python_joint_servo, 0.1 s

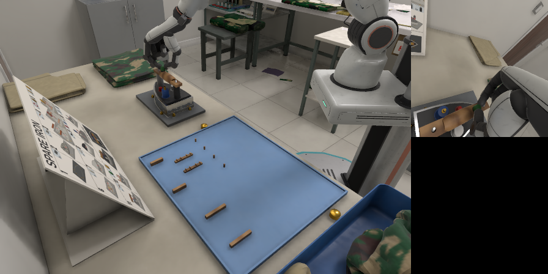R joints -3 28 91 -26 29 19, 774 29 142, 0 0 -100, 99 -17 0, 0, tips 25 50 153, 26 80 156, 9 64 89, -14 61 79, -31 60 72. Torso joints 466. Base. Camera 537 955 551, 7 -79 -61, -100 -8 -2
arm.servo_j([-0.052, 0.492, 1.591, -0.448, 0.511, 0.338])
arm.gripper.move(0.000)
arm.move_thumb(0.025, 0.050, 0.153)
arm.move_index(0.026, 0.080, 0.156)
arm.move_middle(0.009, 0.064, 0.089)
arm.move_ring(-0.014, 0.061, 0.079)
arm.move_little(-0.031, 0.060, 0.072)
torso.move(0.466)
base.move(0.000, 0.000, 0.000)

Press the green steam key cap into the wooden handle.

arm.servo_j([-0.052, 0.501, 1.594, -0.454, 0.501, 0.348])
arm.move_thumb(0.026, 0.057, 0.151)
arm.move_index(0.027, 0.074, 0.153)
arm.move_ring(-0.014, 0.062, 0.079)
